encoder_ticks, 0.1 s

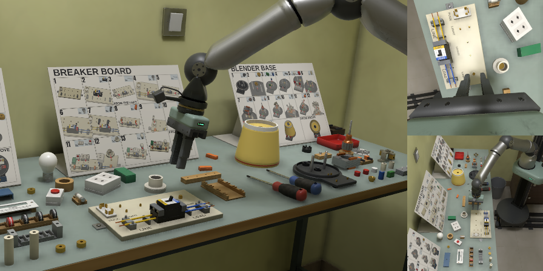R joints 15 57 14 72 -6 44 -38, 714 -48 104, 15 11 -98, 57 -82 -1, 24. Torso joints 587. Camera 601 1122 500, 5 -96 -27, -99 -7 9
2214,2699,2210,2865,1975,2549,1616,24,587

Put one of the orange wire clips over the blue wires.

2240,2699,2196,2856,1972,2572,1608,24,587
